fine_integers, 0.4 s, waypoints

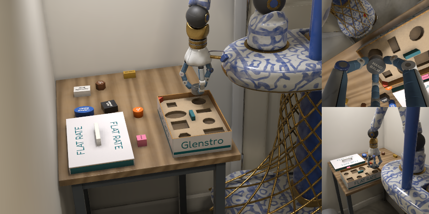R 339 111 110, 0 0 -100, 86 50 0, 41, tips 0 -26 146, 25 15 146, -26 15 146. Base. Camera 715 1692 959, -13 -86 -50, -98 18 -5
33899,11116,11001,15673,27226,-52,4073,0,-2591,14636,2509,1514,14632,-2573,1518,14607,0,0,0

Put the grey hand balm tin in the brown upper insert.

33860,11120,10558,15688,27245,-316,2622,0,-1815,14373,1407,846,14262,-1581,956,14286,3,3,0
